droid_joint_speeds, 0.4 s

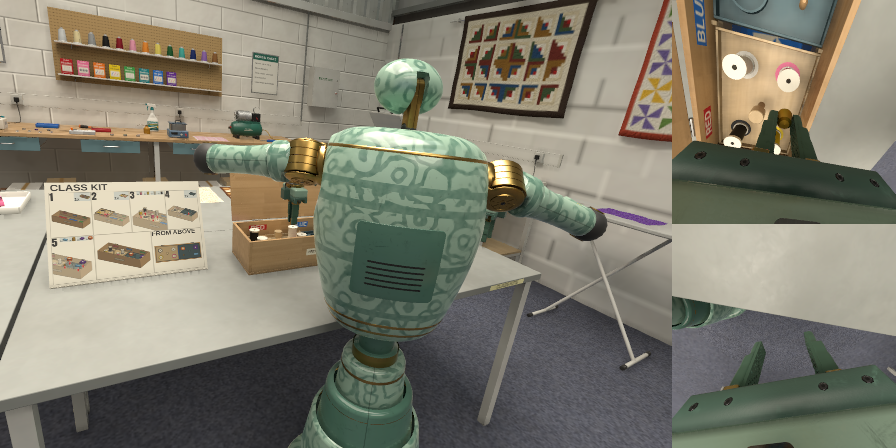R joints 45 67 -34 125 129 -135 37, 378 -343 992, 0 -1 -100, 87 -50 0, 55. L joints 70 75 -70 129 -134 109 -36, 357 325 966, -1 0 -100, -81 -59 0, 19. Torso joints 340. Base. Camera -860 78 1368, 95 7 -31, 11 -99 10

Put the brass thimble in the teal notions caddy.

[0.00, 0.00, 0.00, 0.00, 0.00, 0.00, 0.00, 0.50, 0.20, -0.72, -0.21, -0.40, -0.20, 0.16, 0.22, 0.86, -0.001, 0.000, 0.000, 0.000]
